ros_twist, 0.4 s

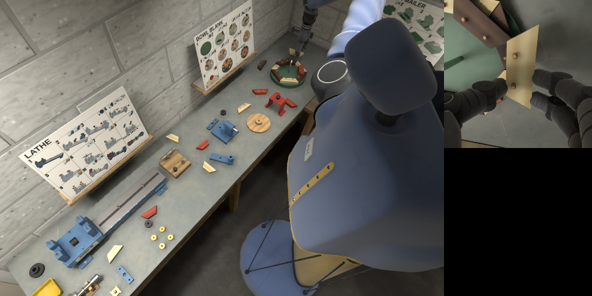R -2 -1093 973, 0 -2 -100, -41 -91 2, 26, tips 0 -23 176, 15 25 178, -15 25 178. Base. Camera 370 380 2106, 4 -53 -84, -100 -8 0

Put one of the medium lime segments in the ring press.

twist: {linear: {x: -0.011, y: 0.077, z: 0.001}, angular: {x: -0.01, y: -0.01, z: -0.30}}
gripper: {position: 0.011}
thumb: {thumb_x: 0.000, thumb_y: -0.002, thumb_z: 0.002}
index: {index_x: 0.000, index_y: 0.000, index_z: 0.000}
middle: {middle_x: 0.000, middle_y: 0.000, middle_z: 0.000}
cmd_vel: {linear: {x: 0.000, y: 0.000}, angular: {z: 0.000}}
